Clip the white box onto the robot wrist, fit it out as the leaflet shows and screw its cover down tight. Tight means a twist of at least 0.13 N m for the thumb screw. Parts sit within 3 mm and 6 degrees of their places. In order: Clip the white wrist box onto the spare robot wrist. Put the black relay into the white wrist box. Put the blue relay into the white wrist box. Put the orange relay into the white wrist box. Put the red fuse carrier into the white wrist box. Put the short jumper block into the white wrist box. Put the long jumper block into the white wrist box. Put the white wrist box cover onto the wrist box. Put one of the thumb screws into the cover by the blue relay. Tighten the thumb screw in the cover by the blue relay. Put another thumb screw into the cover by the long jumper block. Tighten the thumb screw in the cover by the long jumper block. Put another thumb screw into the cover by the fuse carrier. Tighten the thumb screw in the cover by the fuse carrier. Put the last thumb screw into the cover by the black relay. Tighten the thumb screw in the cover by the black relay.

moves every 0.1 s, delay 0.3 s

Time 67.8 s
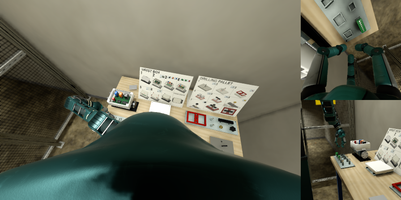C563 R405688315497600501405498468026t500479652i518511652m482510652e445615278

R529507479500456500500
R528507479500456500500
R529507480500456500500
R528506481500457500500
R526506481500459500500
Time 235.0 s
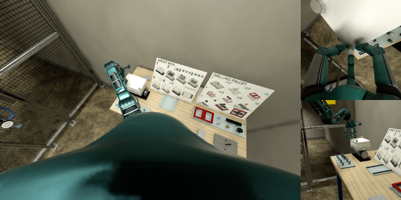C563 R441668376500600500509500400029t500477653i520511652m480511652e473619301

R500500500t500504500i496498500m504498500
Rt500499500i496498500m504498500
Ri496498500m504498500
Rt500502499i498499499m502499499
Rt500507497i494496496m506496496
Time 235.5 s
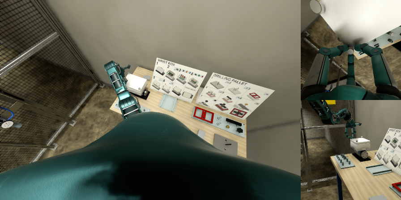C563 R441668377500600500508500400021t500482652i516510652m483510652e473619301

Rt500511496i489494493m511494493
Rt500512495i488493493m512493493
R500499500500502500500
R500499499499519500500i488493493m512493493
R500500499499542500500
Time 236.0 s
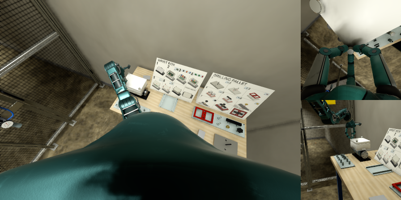C563 R441668376500600500508500400015t500483652i513508651m487508651e473619300

R500500499500556500500t500512495i487493493m513493493
R500499499501561500500
R500499499503561502500m514493493
R500499498506560505500t500512494
R501500498508560508500
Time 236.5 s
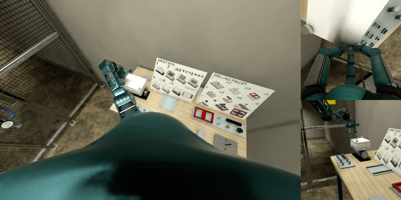C563 R441668376499600500451499413015t500484652i513507651m487508651e468613303

R501500497509560512500
R501500497508560514500
R501500498506559516500i487494493m515492491
R501499499502559517500
R501499499499558517500i487494493m517491489
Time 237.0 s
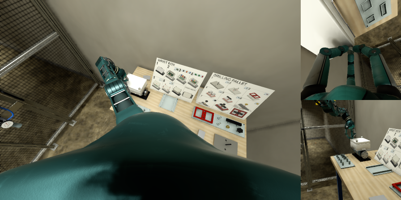C563 R441668376492598516400491501015t500484651i512507651m486508652e462599311

R500499500496558517500t500509496i487494493m517491489
R500499500494557517500i486494492m517491489
R500499500492557516500i486494492m517492489
R501499501490558515500i485494492m517492490
R500500501488559513500i485494492m516492491
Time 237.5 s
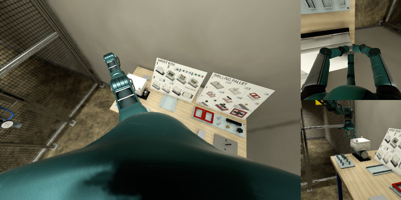C563 R441668376488595528456470585014t500486650i513508652m485508652e467596315

R500500501487559510500i485494491m516493491
R500499501485559507500i484494491m515493492
R500499502484559504500i484494491m515493492
R500499502486560501500i484494491m515494492
R500500501489560499500i484495491m515494492
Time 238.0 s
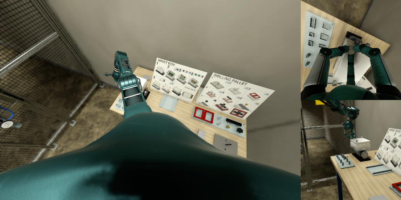C563 R441668376493598518557489582014t500485651i514508652m487508651e476597318

R501500500493560500500t500510495i485495492m515494492
R501500499498559501500i485495492m515494492
R501500499500559500500i485496492m515494492
R501499498501559500500i485496492m515495492
R500499499502544500500i485496493m515495492
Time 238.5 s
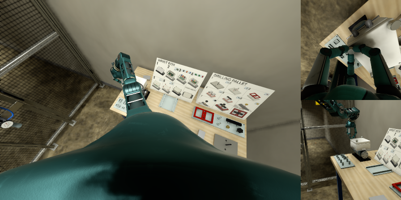C563 R441668376500600499600499491014t500485651i513508651m487508651e479606314

R500499499502521500500i485496493m515495492
Ri485496493m516495492
Ri485496493m516495492
R500499499500500500500i485496493m516495492
Ri484496493m516495492
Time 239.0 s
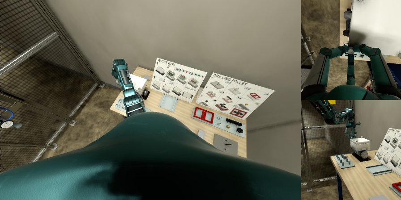C563 R441668376499600499570500429014t500485651i513508651m487508651e478619303

Ri484496493m516495492
Ri484496493m516495492
Ri484496492m516495491
Rt500505498i492498497m508497497
R500499499501499499500t500499500i499500500m501500500
R500499499501498499500i501500500m499500500
R500500499501498499500t500499500i501501500m499501500
R501500499501486499500t500499499i501501499m498501499
R501500500500465499500t500498500i502501500m497502500
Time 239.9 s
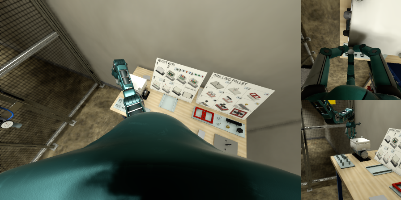C563 R441668376499600499570500429016t500484652i514508651m486508652e478619303

R501500501500449500500t500497499i502501499
R500500501500443501500
R500499501502442501500t500499500i501500500
R500498500505442501500t500499501i502501501m498501501
R501498499510443501500t500498501
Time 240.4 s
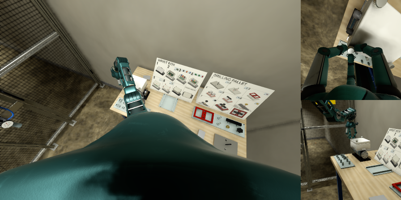C563 R441668376501600499593499464022t500480652i517510651m483510651e479614308

R501499498514443501500i502501501m498501501
R501499497515443499500
R500499498515443496500m499501500
R500499499514444493500
R500499499512444490500
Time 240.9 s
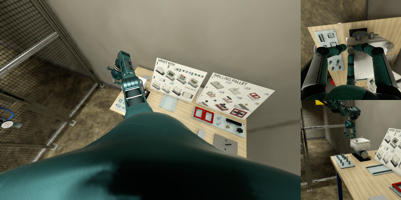C563 R442668376496599512579496561027t500478652i519511652m481511652e478600318

R499498499511444487500
R499498499510445486500
R499499499508445484500
R500501500505445483500
R499501501503445483500
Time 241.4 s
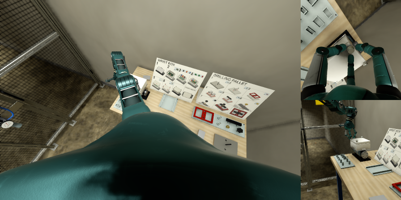C563 R441667376487596527490472595029t500477652i520511652m480511652e472597317

R499501501501445483500
R499501502499444484500
R499500502495443485500
R499500502492443486500
R499500502490443488500
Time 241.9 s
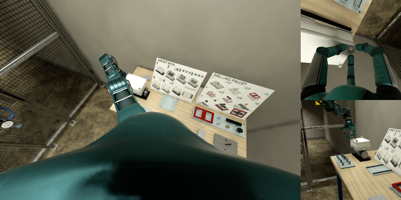C563 R441667376489597522410480539029t500477652i520511652m480511652e464597313

R500502502491455491500
R500501501495476495500
hold
hold
hold
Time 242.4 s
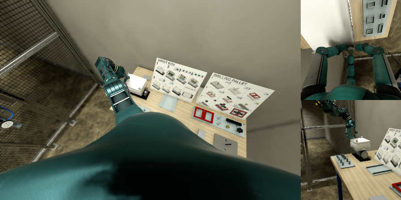C563 R441668376499600502414500448029t500477652i520511652m480511652e461599311

Rt500504500i496498500m504498500
hold
Rt500504500m504498500
Rt500504500i496498500m504498500
Rt500504500i496498500m504498500
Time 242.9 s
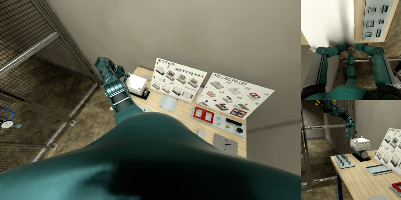C563 R441668376500600501418500443028t500478652i519511652m481511652e461599311

Rt500504500i496498500m501500500
Rt500499500i496498500
Rt500504498i496497497m506497497
Rt500510495i489493493m514492493
Rt500513494i486492491m517490491
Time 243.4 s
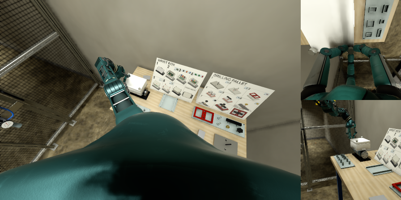C563 R441668376500600501418500443018t500482653i513508653m484509653e461599311

R500500500503512503500
R500500498508534507500
R501500498511551510500
R501501498510557513500t500513493i485491491m517490489
R501501498507557514500t500515493i483490490m520488488
R501500499504557516500t500516492i481489488m522487485
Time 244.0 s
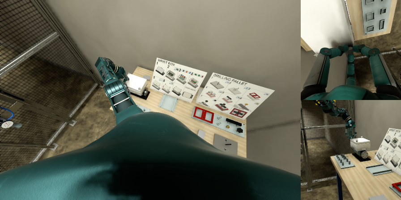C563 R441668376495599509405498470014t500484652i512507651m486508652e461599311

R501499499501556517500m523486485
R501499500498556517500m523486484
R501499500495555517500t500514493m523486484
R501499501493555517500
R501499501492555515500
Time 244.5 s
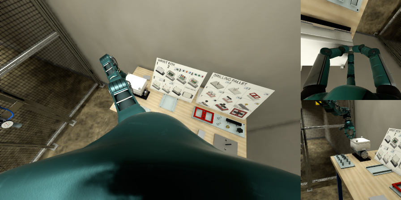C563 R441668376488596527427473563014t500486651i512507651m485509653e465599313

R501500501490556514500
R501500501488556512500i479489486
R501500501487557510500
R500500501486557507500i478489486m521488487
R500499501485558504500
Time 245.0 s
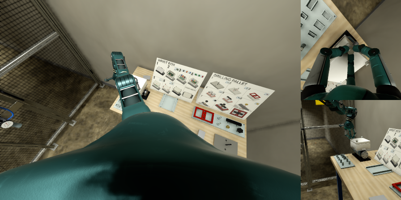C563 R441668376491596524520478595014t500486651i513508652m486508652e473596318

R500499501486558502500
R500500501488558501500
R501500500493558500500
R501500499497558500500
R501500498500554501500
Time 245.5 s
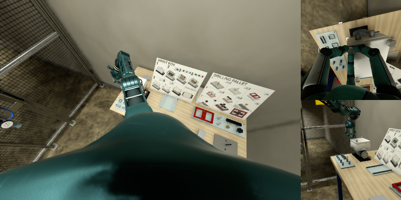C563 R441668376500600504594499535014t500485651i513507652m487508651e478599318

R500500498501545501500
R499499499501535500500t500516492i480489487
R499500500501527500500
R499500500501520500500i479489486m519489488
R499499500501515500500
